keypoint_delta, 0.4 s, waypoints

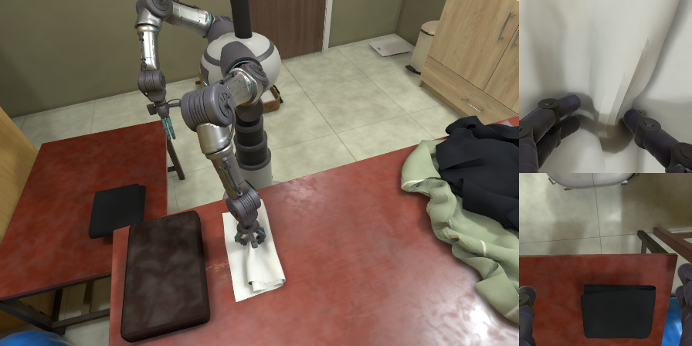R -346 611 782, 0 100 0, 29 0 -96, 83, tips 0 -50 96, 8 49 97, -8 49 97. L -79 717 409, 0 100 0, -98 0 -22, 26, tips 0 17 96, 8 -21 96, -8 -21 97. Camera 1472, -6 74 67, 100 8 0

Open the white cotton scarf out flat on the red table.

R500500500 L500501500521500505476500495t500492500i500506500m500506500
